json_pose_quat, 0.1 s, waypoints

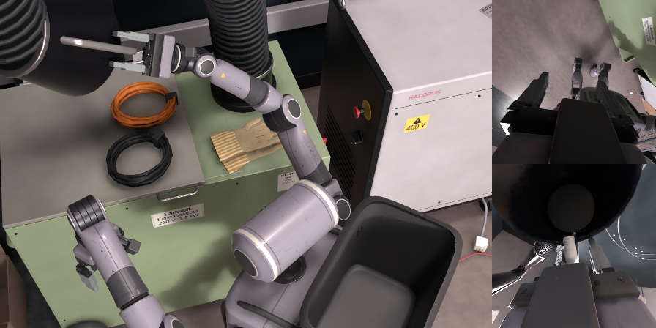R 519 -72 1505, 54 68 49, -19 67 -72, 54. L 377 252 1182, 0 0 -100, 0 -100 0, 94. Camera -262 692 2416, 33 -53 -78, -87 -50 -2
{"right": {"position": [0.519, -0.072, 1.505], "rotation": [0.862, -0.408, 0.300, -0.033], "gripper": 0.054}, "left": {"position": [0.377, 0.252, 1.182], "rotation": [0.000, 1.000, 0.000, 0.000], "gripper": 0.094}}

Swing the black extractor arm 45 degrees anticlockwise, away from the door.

{"right": {"position": [0.518, -0.074, 1.505], "rotation": [0.863, -0.406, 0.300, -0.034], "gripper": 0.014}, "left": {"position": [0.376, 0.251, 1.183]}}
